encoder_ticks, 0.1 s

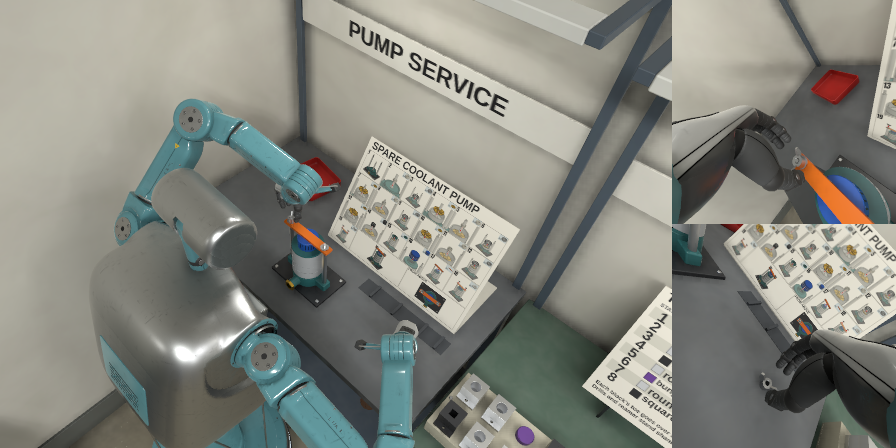R joints 123 101 -116 138 -112 54 -155, 409 -348 51, 0 0 -100, 95 30 0, 36, tips 15 22 124, 24 73 125, 6 72 125. L joints 150 3 -111 99 121 -105 154, 427 66 232, 0 0 -100, -26 -97 0, 45, tips 15 -16 124, 24 -77 126, 6 -77 126. Torso joints 201. Base. Camera -157 -635 1240, 48 44 -76, 70 -71 3
3444,3194,733,3613,776,2662,287,36,15,22,124,24,73,125,6,72,125,3759,2086,789,3176,3422,851,3803,45,15,-16,124,24,-77,126,6,-77,126,201,0,0,2048

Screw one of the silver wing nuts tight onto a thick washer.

3444,3194,733,3612,776,2662,288,36,15,23,124,24,73,125,6,72,125,3746,2047,750,3081,3528,807,3943,45,15,-16,124,24,-77,126,6,-77,125,201,0,0,2048
